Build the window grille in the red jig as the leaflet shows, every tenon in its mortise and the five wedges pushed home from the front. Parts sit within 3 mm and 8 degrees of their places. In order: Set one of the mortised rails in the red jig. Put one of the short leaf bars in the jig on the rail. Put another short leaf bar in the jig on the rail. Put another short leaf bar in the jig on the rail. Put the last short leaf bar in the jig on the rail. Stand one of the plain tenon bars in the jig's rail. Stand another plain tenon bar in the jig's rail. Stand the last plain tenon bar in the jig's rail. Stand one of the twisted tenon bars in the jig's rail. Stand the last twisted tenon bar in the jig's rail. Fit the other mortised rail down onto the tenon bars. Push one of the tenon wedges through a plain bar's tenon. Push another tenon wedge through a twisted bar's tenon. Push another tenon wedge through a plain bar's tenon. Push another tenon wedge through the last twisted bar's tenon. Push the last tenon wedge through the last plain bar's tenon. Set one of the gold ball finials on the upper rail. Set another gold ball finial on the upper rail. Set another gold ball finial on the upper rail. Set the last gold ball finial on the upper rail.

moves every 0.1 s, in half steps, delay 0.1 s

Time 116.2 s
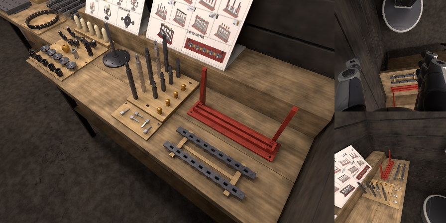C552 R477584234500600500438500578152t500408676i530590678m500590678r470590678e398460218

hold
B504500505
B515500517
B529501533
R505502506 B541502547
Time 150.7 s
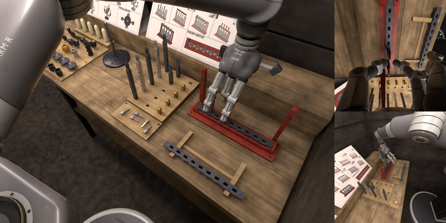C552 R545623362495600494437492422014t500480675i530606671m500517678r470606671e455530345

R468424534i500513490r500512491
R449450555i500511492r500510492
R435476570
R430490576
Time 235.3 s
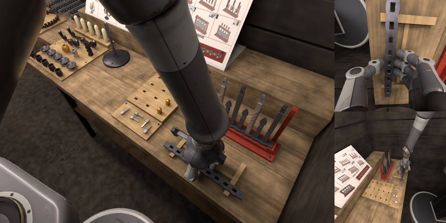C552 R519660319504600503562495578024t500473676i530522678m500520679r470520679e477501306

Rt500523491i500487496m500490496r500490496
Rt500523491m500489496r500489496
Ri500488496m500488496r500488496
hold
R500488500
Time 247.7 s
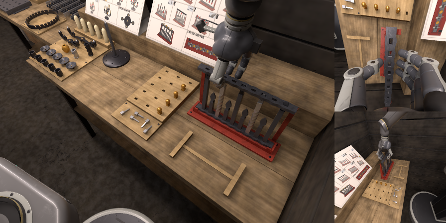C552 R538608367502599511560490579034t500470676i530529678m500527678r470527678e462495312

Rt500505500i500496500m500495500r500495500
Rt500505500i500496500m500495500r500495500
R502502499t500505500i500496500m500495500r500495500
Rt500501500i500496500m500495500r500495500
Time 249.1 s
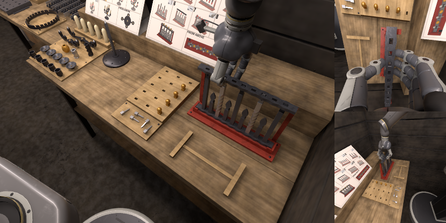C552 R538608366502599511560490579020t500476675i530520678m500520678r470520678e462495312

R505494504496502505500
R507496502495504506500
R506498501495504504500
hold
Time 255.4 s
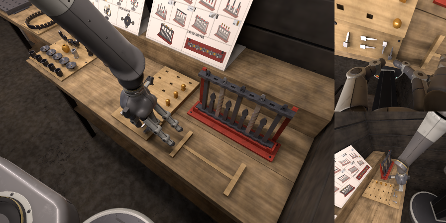C552 R472652355500600498589499455020t500475676i530625657m500519677r470623658e428499330

Rt500503499i500499501m500496499r500501499
Rt500507498i500497503m500493498r500498501
R500504500t500498502i500503497m500510504r500503497
R502516499500502500500r500504496
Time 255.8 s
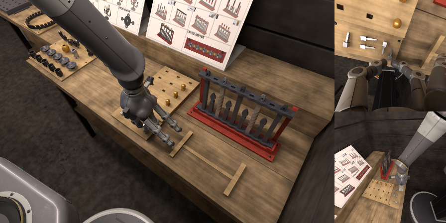C552 R472652355500600499589499455008t500480674i530621660m500512675r470621660e428498330

R504526499r500505496
R504528502r500505496
R500522500502500499500t500505500m500495500
R499512498
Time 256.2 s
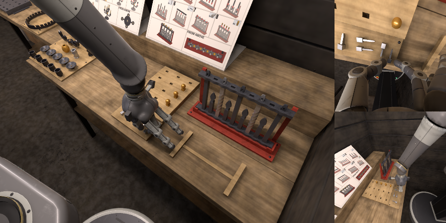C552 R472657355500600498589499455018t500479676i530625657m500520678r470622659e430502333

hold
R500502500t500505500m500494500
Rt500502499i500499501m500496498
R500502500t500504498i500495504m500492496r500499501
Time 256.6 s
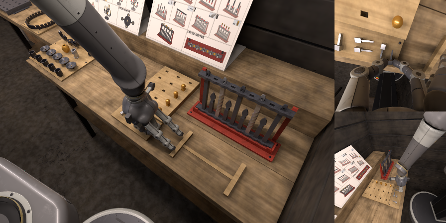C552 R472658355501600499589499454010t500483676i530625657m500516679r470623658e431502333

Rt500506497i500493506m500489495r500494505
Ri500493506r500490508
Ri500492506
R500498500i500492506r500492506
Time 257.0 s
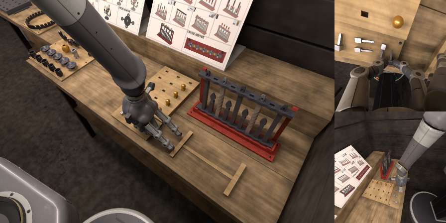C552 R472659355501600499589499454008t500483675i530619662m500514678r470618663e431502333

R500488500i500492506r500492505
R500472500i500492505r500492505
R499452498i500492505r500493504
R502432499i500492505r500493504
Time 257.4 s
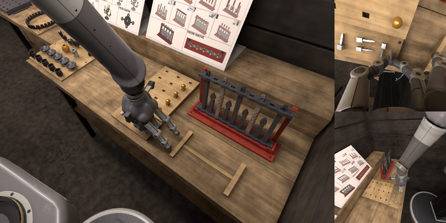C552 R472656355501600499589499454008t500483675i530610668m500514678r470608670e430500332

R512416499i500492505r500493504
R527408499i500492504r500494503
R550416499
R567426499r500497501
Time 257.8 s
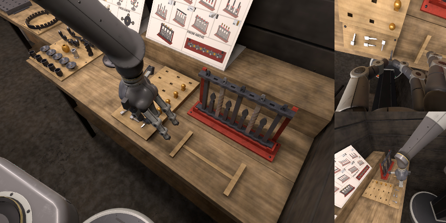C552 R475638355501600500589499454008t500483675i530600674m500514678r470600674e424491322

R580432496t500506498i500497501r500497501
R585434495i500497501r500496501
R586436494
R584438498
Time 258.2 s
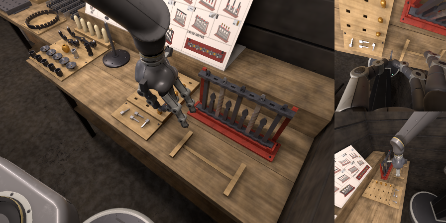C552 R491622354501600499589499454008t500483675i530596676m500514678r470596676e428487316

R583444509
R580456525
R570476542
R562490551
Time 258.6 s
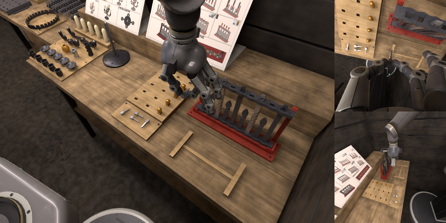C552 R509610356501600499589499454008t500483675i530594676m500514678r470594676e435489317

R545496546
R530498535
R517498522
R509500511
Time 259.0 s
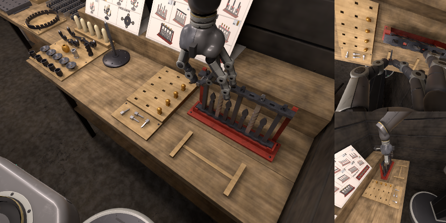C552 R519609365500600498589499454008t500483675i530594676m500514678r470594676e442496324

R504500505
hold
hold
R500500500500502500500
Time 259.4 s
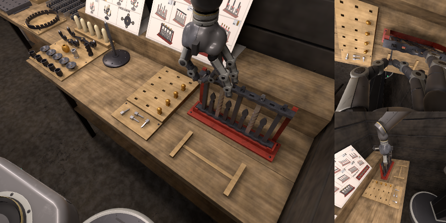C552 R521609368501600499589499454008t500483675i530594676m500514678r470594676e443497325

R501504502502510499500
R502508503503518498500
R504506505503514498500
R503502508
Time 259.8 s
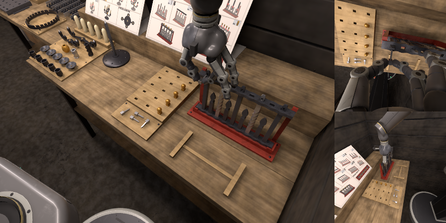C552 R521610368502600500585499447008t500483675i530594676m500514678r470594676e442497326

R503500508
R504500505
hold
R502500503
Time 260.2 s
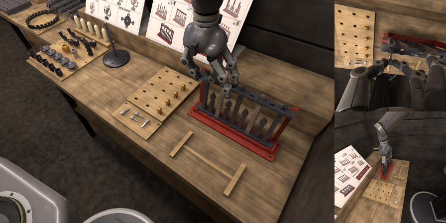C552 R522610370502600501584499446008t500483675i530594676m500514678r470594676e442498326

R504500505
R505500506
R505498506
R506498508
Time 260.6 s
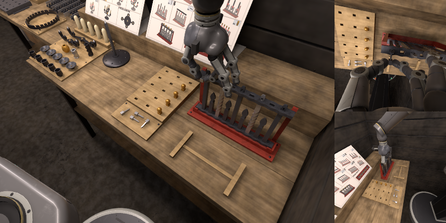C552 R523610371502600501584499446008t500483675i530594676m500514678r470594676e443499327

R508500507
R508502507
R506500508
R506498508
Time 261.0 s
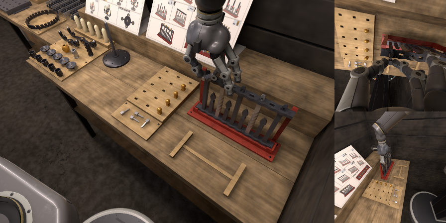C552 R525610372502600501584499446008t500483675i530594676m500514678r470594676e444500328

R509500508
R509500508
R506500508
R505500506
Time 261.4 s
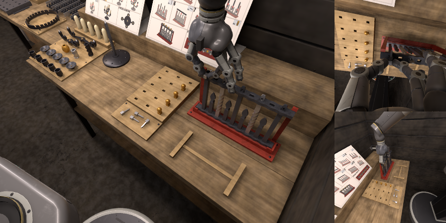C552 R526610374502600501584499446008t500483675i530594676m500514678r470594676e445502329

hold
hold
Rm500491497
Rt500503499m500496499
R501498502t500499500m500501500
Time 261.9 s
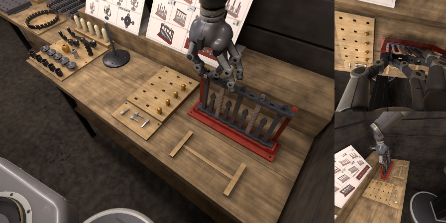C552 R527610375502600501584499446008t500483675i530594676m500514678r470594676e446502329

R501496502t500498500m500502500
R500494500t500497500m500503500
R500484500t500496500m500503500
R499474498t500498500i500504498m500501500r500504498
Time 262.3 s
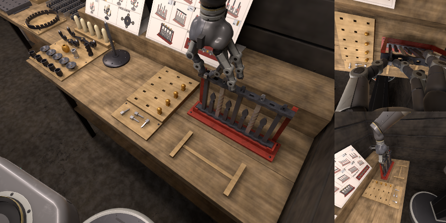C552 R527609375502600501584499446013t500481676i530594676m500517678r470594676e446502329

R489468496500502500500t500498500i500515492m500502500r500515493
R473468491i500517491m500502500r500522488
R445476481497504500500t500498500i500516490r500520488e453468481
R421490473497508500500i500515490r500515489e436464476
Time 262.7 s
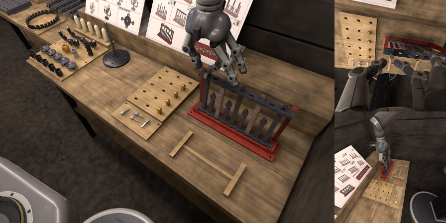C552 R523602373502600501583498445017t500479676i530608669m500519678r470611668e443498326

R406506476497510500500i500513491r500510492
R401518483497508500500i500510493r500507494
R402536497496508498500i500505496
R403550509496510498500
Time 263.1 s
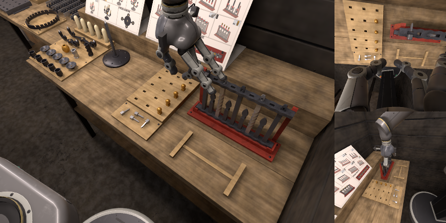C552 R502604369504600500580497440019t500478676i530623659m500520678r470623658e429490320

R408556518497508500500r500501499
R411558518497508500500
R412558517497508500500i500501499
R409558519497508500500
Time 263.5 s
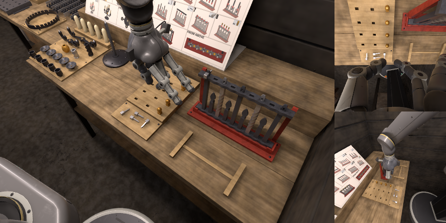C552 R482617372505600497575495434019t500478676i530624658m500520678r470624657e417491322

R409558519499508498500
R411560515499508498500
R411560515500508500500i500502498
R411564515498508501500
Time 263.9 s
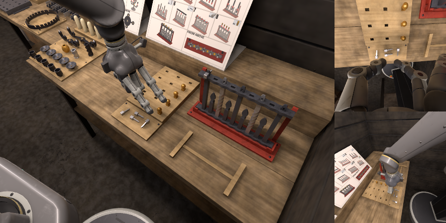C552 R462630376505600495571493430019t500478676i530623658m500520678r470625657e406496326

R429570512497506500500
R450574508499504498500
R474564502
R492546499
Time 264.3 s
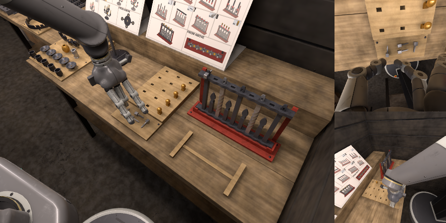C552 R448646378506600493568491427019t500478676i530623659m500520678r470625657e398505332

R499528498
R499516498501500502500
hold
hold
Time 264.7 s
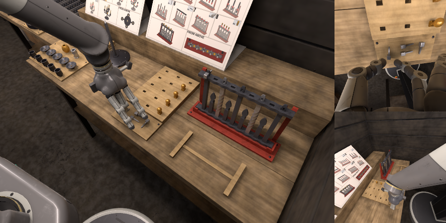C552 R447651378505600493568492427019t500478676i530623659m500520678r470625657e398508336

hold
R501518502
R501534502
R502536499
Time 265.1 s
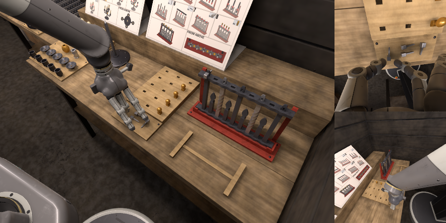C552 R447654378505600493568492427019t500478676i530623659m500520678r470625657e398509337

R502526499t500504500i500502498m500495500
R500514500t500505500
R500508500m500495500
R503508498t500504501m500494500
